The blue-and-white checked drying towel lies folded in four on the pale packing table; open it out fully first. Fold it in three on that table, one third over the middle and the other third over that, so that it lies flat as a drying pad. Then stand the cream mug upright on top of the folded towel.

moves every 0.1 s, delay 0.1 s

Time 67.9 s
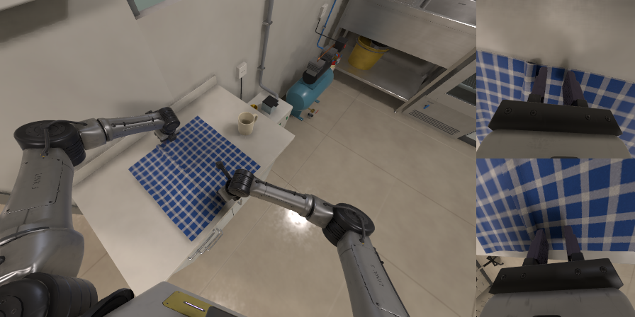C564 R486670292460591508566523571030e579624255 L413670360460591507566523572030e386587302 E518564

R513484514509500491512 L512484514509500492512
R520483522507500493500e510480510 L519482523508500493500
R528487530505500496500 L527487531505500495500
R535491535503500497500 L534491536503500497500
R536493536502500498500 L535493537502500498500
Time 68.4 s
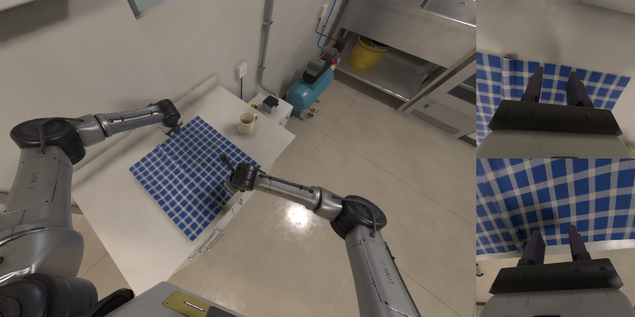C564 R496663303472594520568505573042e584616260 L422663370472594520568505573042e389585304 E518564

R535494535 L533494537
R534494534501500499500 L531494537502500499500e548503519
R529495529502500499500 L528495531
R521496522 L521496523
R512498512 L510499512501500500500
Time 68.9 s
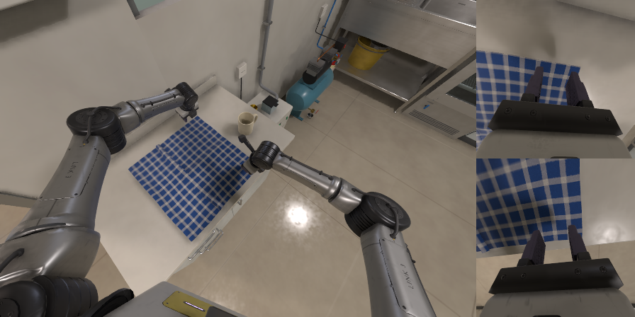C564 R514660321474594523568501574042e590609260 L440660390475594522568501574042e412588313 E518564

L503500504
hold
hold
hold
hold
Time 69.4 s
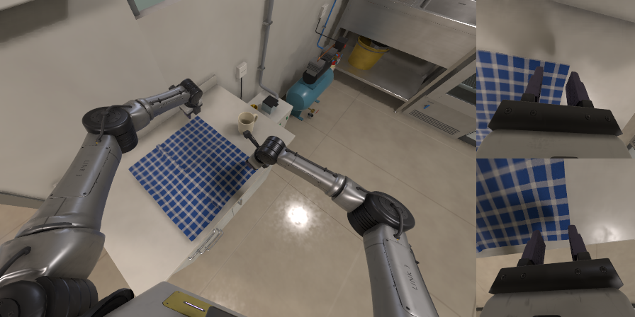C564 R518659324475594523568500573042e591608260 L443659393475594523568500574042e418589314 E518564

hold
R499500499
hold
hold
hold
R488501493499500498460 L495501487498500498460
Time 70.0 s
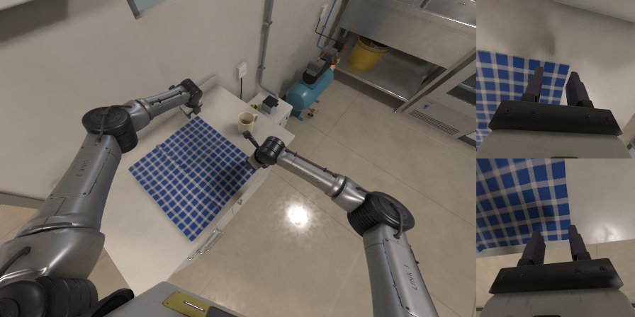C564 R517659324475594523568500573042e591608260 L443659393475594523568500574042e418589314 E518564

R476502485497500496460e485499509 L489502473497500496460
R464503478496500495460e477499512 L481503461496500495460
R459503475495500494500 L480504454495500494500
R457504474495500494465 L481504451494500494467
R457504473495500494500 L480504451494500494500
